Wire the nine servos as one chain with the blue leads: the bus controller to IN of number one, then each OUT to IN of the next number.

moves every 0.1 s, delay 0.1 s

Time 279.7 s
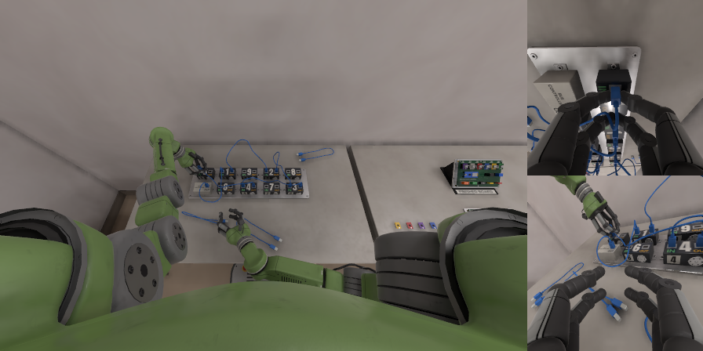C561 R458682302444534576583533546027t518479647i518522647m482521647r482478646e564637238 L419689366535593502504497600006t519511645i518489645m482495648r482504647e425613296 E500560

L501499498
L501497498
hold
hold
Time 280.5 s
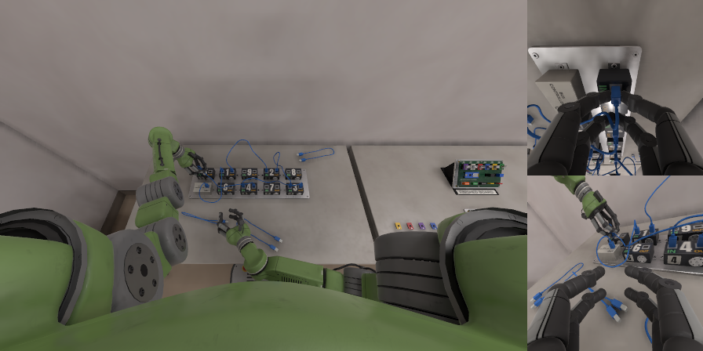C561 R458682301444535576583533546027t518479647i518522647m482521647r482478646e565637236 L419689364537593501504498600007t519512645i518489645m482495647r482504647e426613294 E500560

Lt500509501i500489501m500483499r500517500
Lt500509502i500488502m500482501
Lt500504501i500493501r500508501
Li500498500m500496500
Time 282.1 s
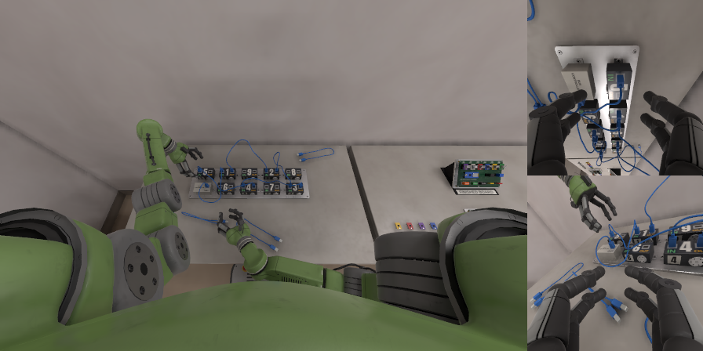C561 R458682301444535576583533546027t518479647i518522647m482521647r482478646e564637237 L416676362536593501504497600080t519548647i518452647m482440644r482548647e426611291 E500560

L498485499m500511502
L498485499m500509501
L499485499
L498484500m500503500
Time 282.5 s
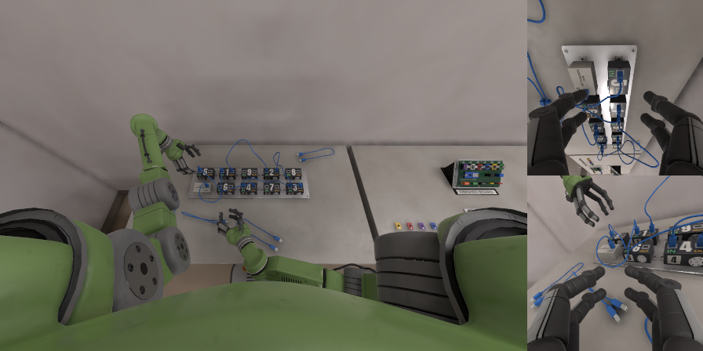C561 R458682301444535576583533546027t518479647i518522647m482521647r482478646e564637237 L415670362536593501504497600080t519548647i518452647m482450646r482548647e425609291 E500560

L498484499
L498484499
L499486499
L499488499
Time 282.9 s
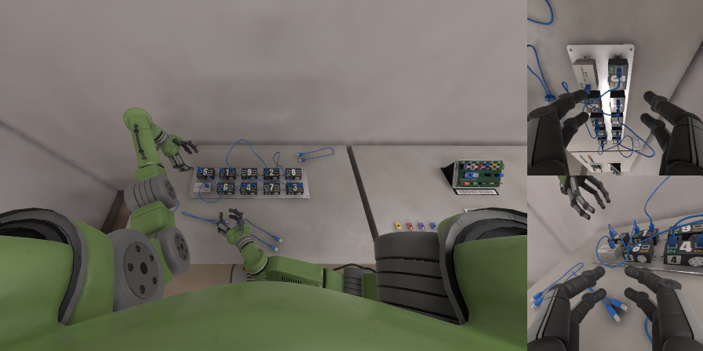C561 R458682301444535576583533546027t518479647i518522647m482521647r482478646e564637237 L414663362536593501504498600081t519548647i518452647m482452646r482548647e425606292 E500560

L499491499
L500495499
L501497499
hold
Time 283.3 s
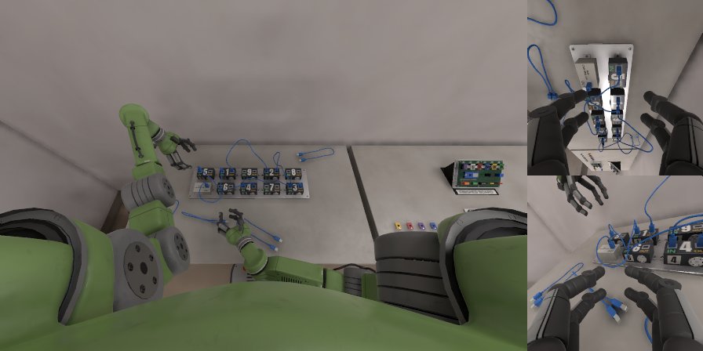C561 R458682301444535576583533546027t518479647i518522647m482521647r482478646e564637237 L413660362536593501504498600081t519548647i518452647m482452646r482548647e424604292 E500560

hold
hold
B501504500
B502511500
B503520500
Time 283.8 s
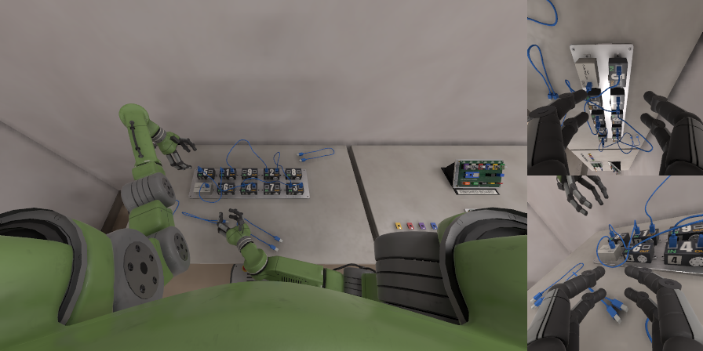C561 R458682302444534576583533546027t518479647i518522647m482521647r482478646e564637237 L413660362536593501504498600081t519548647i518452647m482452646r482548647e424604292 E500560

B503528500
B505535501
B506541501
B507547501
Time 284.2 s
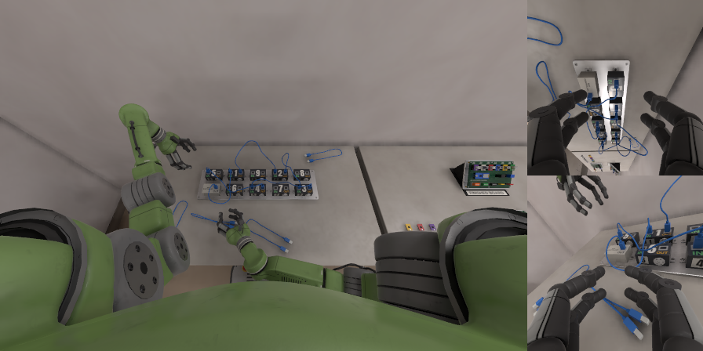C561 R458682302444534576583533546027t518479647i518522647m482521647r482478646e566637236 L413660362536593501504498600081t519548647i518452647m482452646r482548647e425604292 E500560

B507552500
B508555500
B508558501
B508560501
